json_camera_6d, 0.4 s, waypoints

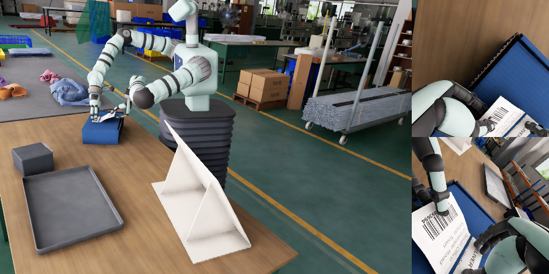R -549 -100 1503, -9 92 39, 10 40 -91, 32, tips 12 17 104, 18 62 105, 3 62 105. L -467 -118 1514, -94 33 1, -30 -85 -43, 1, tips 14 -33 104, 19 -46 105, 4 -47 105. Base. Camera 1462, 10 -91 -40
{"right": {"position": [-0.549, -0.100, 1.503], "rotation": [0.990, 0.046, 0.133, 0.104, 0.398, -0.911], "gripper": 0.032, "thumb": [0.012, 0.017, 0.104], "index": [0.018, 0.062, 0.105], "middle": [0.003, 0.062, 0.105]}, "left": {"position": [-0.467, -0.118, 1.514], "rotation": [0.137, 0.409, -0.902, -0.303, -0.850, -0.431], "gripper": 0.001, "thumb": [0.014, -0.033, 0.104], "index": [0.019, -0.046, 0.105], "middle": [0.004, -0.047, 0.105]}, "base": [0.000, 0.000, 0.000]}

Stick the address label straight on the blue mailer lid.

{"right": {"position": [-0.550, -0.095, 1.506], "rotation": [0.991, 0.047, 0.127, 0.099, 0.385, -0.918], "gripper": 0.036, "thumb": [0.013, 0.014, 0.105], "index": [0.018, 0.062, 0.105], "middle": [0.003, 0.063, 0.105]}, "left": {"position": [-0.468, -0.117, 1.514], "rotation": [0.137, 0.412, -0.901, -0.295, -0.851, -0.434], "gripper": 0.011, "thumb": [0.014, -0.029, 0.104], "index": [0.018, -0.054, 0.105], "middle": [0.004, -0.050, 0.105]}, "base": [0.000, 0.000, 0.000]}
